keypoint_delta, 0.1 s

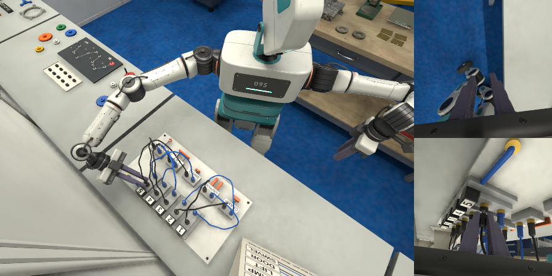R -259 840 266, 71 68 -20, 28 -1 96, 14. L 503 710 335, -7 100 5, -60 0 -80, 27. Base. Camera 1767, 0 87 49, 100 0 0

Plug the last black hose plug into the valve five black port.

R500504499503500513495500486 L500500500 B500500500
